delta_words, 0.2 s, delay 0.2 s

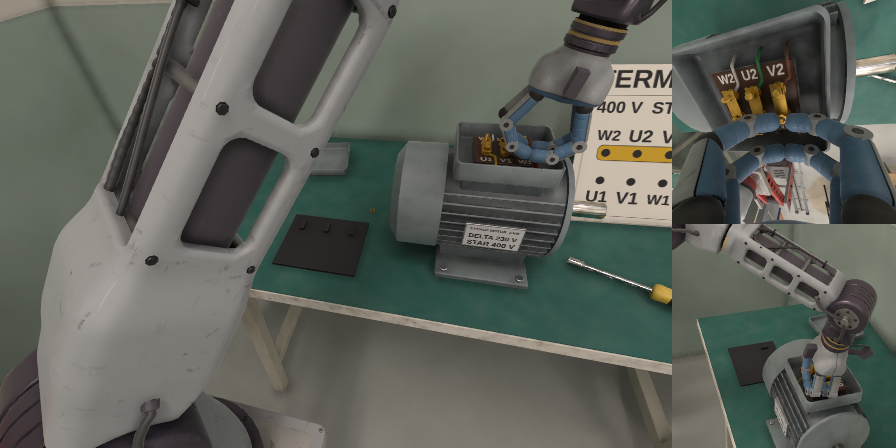R 264 306 458, -23 97 -5, 89 19 -40, 5, tips 19 -11 131, 18 9 130, -18 6 129, -18 -6 129. Base. Camera 535, -5 68 73, 100 7 0

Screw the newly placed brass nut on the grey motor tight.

R left 4 down 1 away 3 cw 17 close 5t500504497i500495498m500497498r500503499 B500500500
